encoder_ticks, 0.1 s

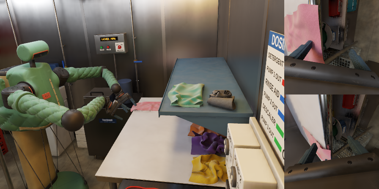R joints 85 20 -102 123 -155 77 2, 661 166 907, 72 32 -61, -56 -25 -79, 89. L joints 51 76 -65 134 43 -60 -37, 648 343 877, 61 -13 -78, -76 16 -63, 109. Torso joints 628. Base. Camera 1305 -1334 1646, -29 89 -34, 96 28 -8
3016,2271,886,3442,283,2924,2067,89,2625,2914,1306,3570,2542,1364,1631,109,628,0,0,2048

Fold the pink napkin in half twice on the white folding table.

3014,2272,885,3444,281,2925,2068,89,2626,2914,1306,3568,2550,1362,1627,108,628,0,0,2048
